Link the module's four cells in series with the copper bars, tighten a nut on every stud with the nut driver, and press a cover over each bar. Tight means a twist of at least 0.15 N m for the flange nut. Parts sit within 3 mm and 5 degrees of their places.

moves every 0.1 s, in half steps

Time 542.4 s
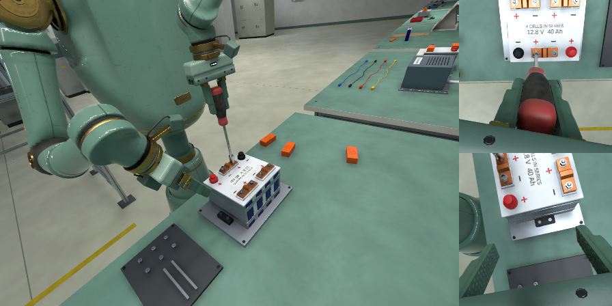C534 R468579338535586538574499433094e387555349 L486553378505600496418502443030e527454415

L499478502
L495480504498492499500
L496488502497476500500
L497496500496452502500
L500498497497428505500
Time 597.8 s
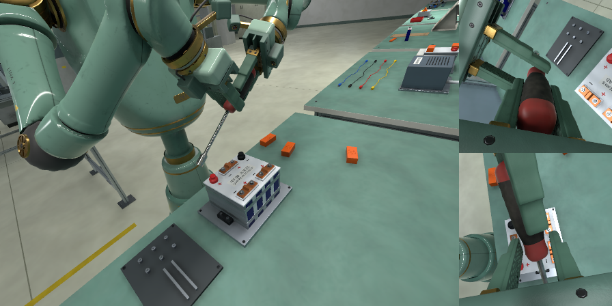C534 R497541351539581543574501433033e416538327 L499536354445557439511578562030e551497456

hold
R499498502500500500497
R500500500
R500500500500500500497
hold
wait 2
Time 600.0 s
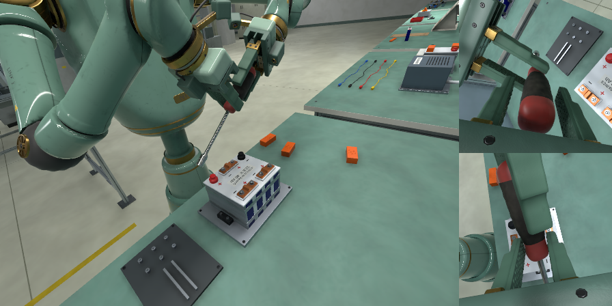C534 R497541351539581544574501433027e416538327 L501535355446557438511578562051e552496457

L531466536
L540458548
L541458549
L538466547500502497500
L530490544500514490500
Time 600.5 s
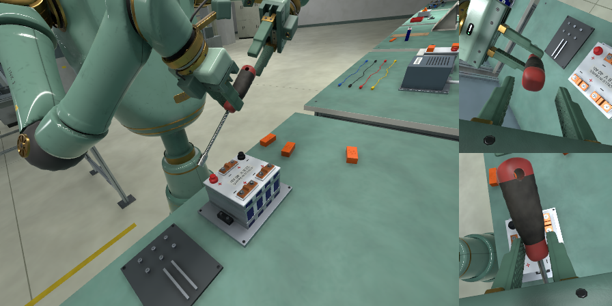C534 R497540351539581544574501433027e416538327 L510525367446558439513578562051e553492470

R500500497 L524512542500524486500
R502508490496496499500e505502506 L521528539500530483500
R505516479492492501500 L518536540499532480500
R509526470489490502500 L517538539501532478500
R513534458486488502500 L517538539501532478500
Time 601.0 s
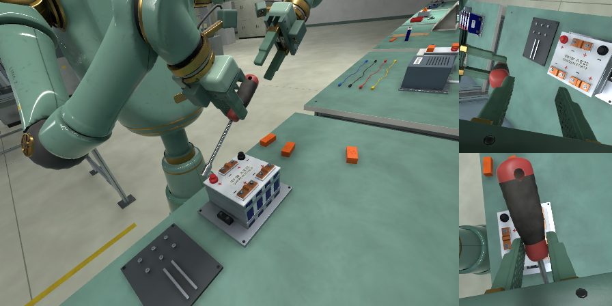C534 R498545346535584541578498437027e417538328 L516533378442567454542573554051e553491474

R515538454484486501500 L518536537501530478500
R516538453484486501500e521502512 L517538539501530478500
R516540453484486501500 L518536540501530478500
R516540453483486503500 L520536538499530480500
R516540453483486503500 L520534538499530480500
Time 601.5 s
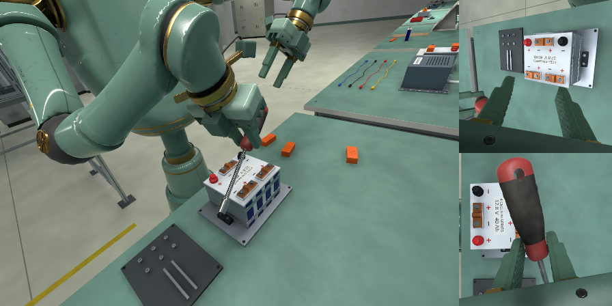C534 R503555334528590534586492449027e422538330 L520543387445578469568563538051e553490476

R518540454484486501500 L518536537501530478500
R516540453484486501500 L518536537501532478500e502486501
R515538454483486500500 L521536537501532478500
R515536452483486500500 L521536537499530480500
R516536453483486500500 L521536537499530480500
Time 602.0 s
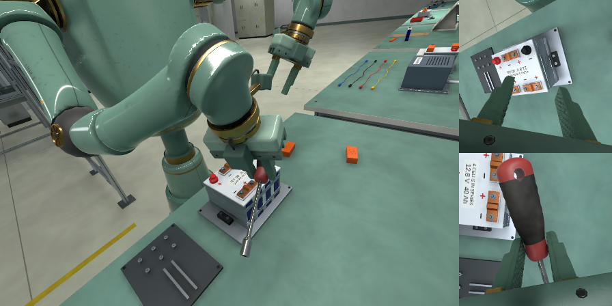C534 R507566321523594525592487463027e428536332 L525553397454587483586549517051e553488476

R516538453482484502500 L521536537499530477500
R516540453482484502500 L521534537499530477500
R516538453484486501500 L522532538501530478500
R516538453484486501500 L522532538501530478500
R517538451483486500500 L522534538501530478500
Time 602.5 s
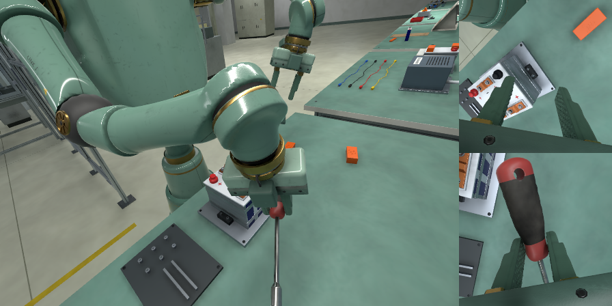C534 R512577310518597515597485478027e435531331 L531562407469595493595531491051e552487478

R517536451483486500500 L522534538499530480500
R516536453483486500500 L521534537499530480500
R517534455483486500500 L521534537501530478504
R515526464486490500500 L522534538501530478500
R510516475490494500500 L523534536499530480500
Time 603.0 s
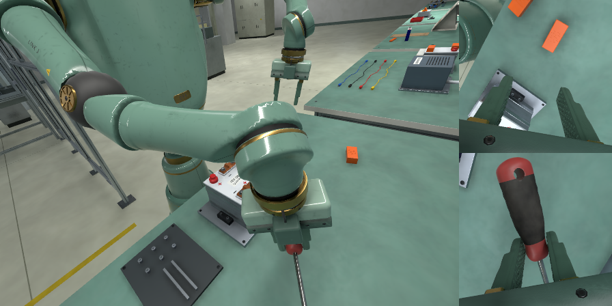C534 R516586299516599505598484491027e443523331 L537571416486599499593513465055e552487482

L523532536498530479497
R502500497 L521530532499530480500
L514522525500522483500
L508516516500514490500
L504508508501508496500
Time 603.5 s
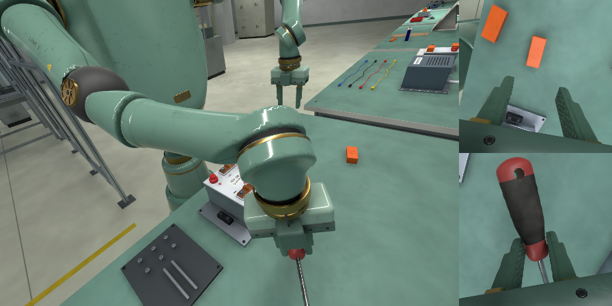C534 R516586298516599504598484492027e444521331 L541577422499600500585501448052e551488485

hold
hold
hold
R498502499 L499502502
R498514499e500520503 L499514502e499522504
R500528500e499540504 L499530502e499546509
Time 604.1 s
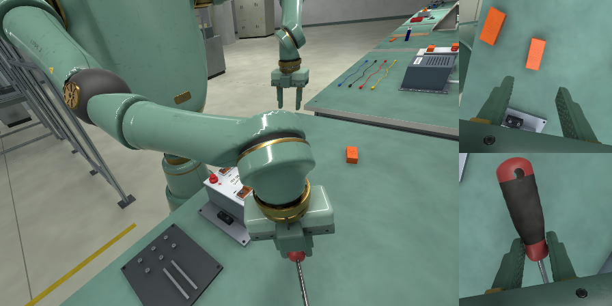C534 R516589298516599504598484492027e444522331 L541580423499600501584501446052e551489485

R499544502e499554502 L499544502e498562510
R500552500e502552501 L500552500e497566508
R500552500e502550501 L500552500e498562506
R500546500e500552500 L500546500e499556504
R500540500e497554498 L498540499e501552506
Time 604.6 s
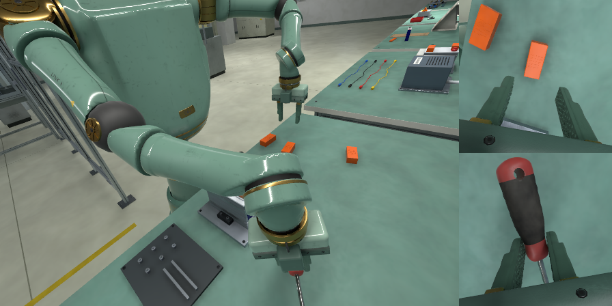C534 R516602298516599504598484492027e445535331 L541593423499600501584501446052e551505487

R497542500e497554498 L498542499e501554506
R497542500e497552498 L499542502e501552506
R500538500e497550498 L499538502e501548506
R500536500e498552496 L499536502e501550506
R500536500e498554496 L500538500e501552506
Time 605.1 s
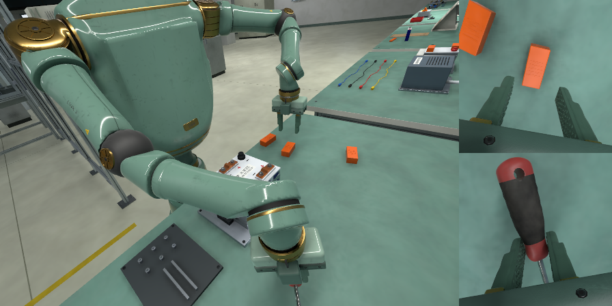C534 R516612298516599504598484492027e444549331 L541603423499600500584501446052e551519488

R500534500e495556497 L500536500e500554507
R500524500e495552497 L500526500e500548510
hold
hold
hold
